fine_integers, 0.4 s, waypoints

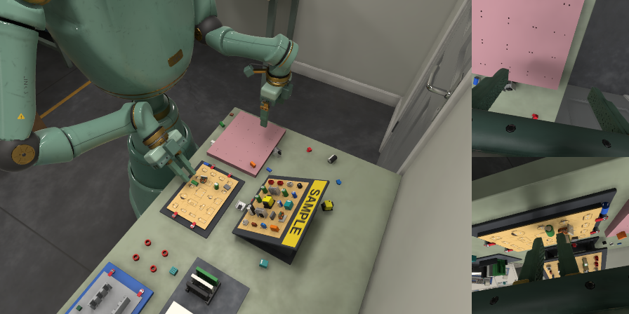R 281 -173 848, 71 -3 -71, 4 100 0, 18. L 389 134 897, 0 0 -100, 0 100 0, 110. Base. Camera 650 -555 1585, -30 54 -79, 86 51 1
28081,-17299,84774,439,23559,-180,1826,38886,13446,89710,1,-31410,-7,11000,0,0,0

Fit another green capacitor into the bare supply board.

28801,-17340,83574,436,23566,-177,1630,38898,13467,89701,2,-31411,-5,11000,0,0,0
